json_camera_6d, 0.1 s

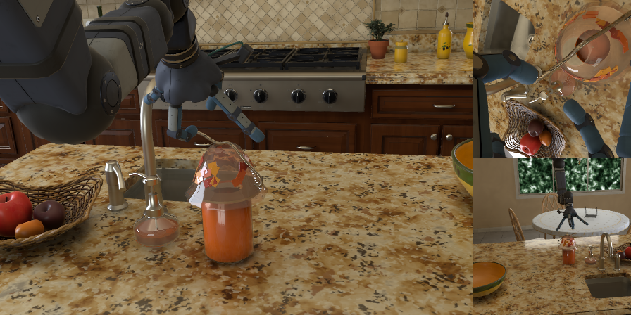R -58 -62 877, 16 59 79, -49 75 -45, 42, tips 0 -30 133, 109 0 134, 0 29 133, -111 0 132. Base. Camera 1411, -5 -94 -33
{"arm": {"position": [-0.058, -0.062, 0.877], "rotation": [0.859, 0.311, -0.407, -0.486, 0.747, -0.454], "gripper": 0.042, "thumb": [0.000, -0.030, 0.133], "index": [0.109, 0.000, 0.134], "middle": [0.000, 0.029, 0.133], "ring": [-0.111, 0.000, 0.132]}, "base": [0.000, 0.000, 0.000]}

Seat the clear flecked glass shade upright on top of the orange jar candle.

{"arm": {"position": [-0.061, -0.081, 0.855], "rotation": [0.866, 0.331, -0.376, -0.468, 0.802, -0.371], "gripper": 0.058, "thumb": [0.000, -0.038, 0.139], "index": [0.114, 0.000, 0.129], "middle": [0.000, 0.038, 0.140], "ring": [-0.115, 0.000, 0.129]}, "base": [0.000, 0.000, 0.000]}
